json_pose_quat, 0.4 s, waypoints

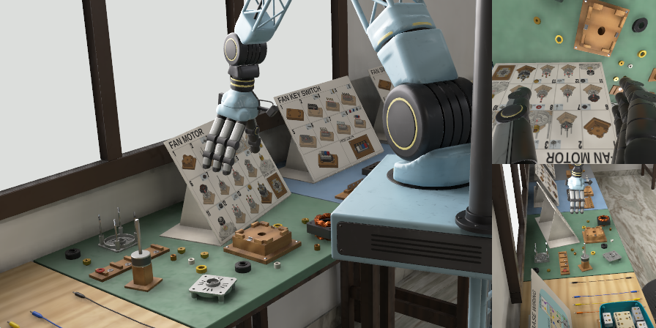R 629 -355 1015, 15 -1 -99, 12 99 0, 152, tips 0 -92 176, 30 90 178, 0 90 178, -30 90 178. Base. Camera -184 1257 1524, 42 -86 -29, -90 -42 -6
{"arm": {"position": [0.629, -0.355, 1.015], "rotation": [0.077, 0.061, 0.995, -0.002], "gripper": 0.152, "thumb": [0.000, -0.092, 0.176], "index": [0.030, 0.090, 0.178], "middle": [0.000, 0.090, 0.178], "ring": [-0.030, 0.090, 0.178]}, "base": [0.000, 0.000, 0.000]}

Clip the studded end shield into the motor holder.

{"arm": {"position": [0.661, -0.225, 1.034], "rotation": [-0.002, 0.095, 0.996, -0.002]}}
